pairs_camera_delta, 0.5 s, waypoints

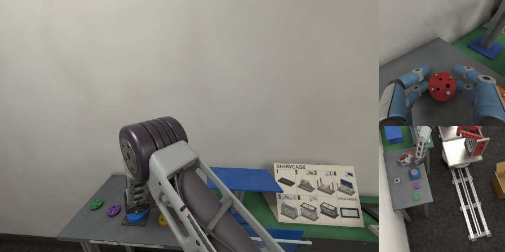R -74 376 689, 56 34 75, 72 25 -65, 46, tips 18 -31 147, 18 31 147, -18 35 147, -18 -35 147. Camera 1511, 0 -94 -34

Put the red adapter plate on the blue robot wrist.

position x=-10 y=-19 z=-11 rotation rx=+0.0 ry=-17.1 rz=-6.4 grip=+1 thumb thumb_x=+0 thumb_y=+0 thumb_z=+0 index index_x=+0 index_y=+0 index_z=+0 middle middle_x=+0 middle_y=-13 middle_z=-3 ring ring_x=+0 ring_y=+13 ring_z=-3
